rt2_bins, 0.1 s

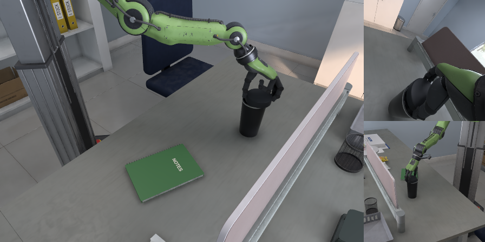R 670 -327 166, -3 -13 -99, 98 -20 0, 75, tips 15 1 125, 24 91 125, 6 91 125, -10 41 58. Camera 358 -1019 674, 6 75 -65, 100 -8 -1

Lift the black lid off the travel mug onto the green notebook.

0 126 127 132 128 128 126 94 128 128 128 128 128 128 128 128 128 128 128 128
